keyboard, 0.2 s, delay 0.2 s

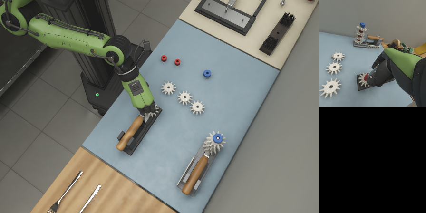R -45 818 330, 14 99 6, 38 0 -93, 21, tips 15 22 124, 15 72 126, 7 44 74, -10 40 66. Base. Camera 916, -1 93 36, 100 1 0

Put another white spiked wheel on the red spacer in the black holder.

> a14 r31 s5 e7 z16 thumb 0 -8 0 index 0 8 0
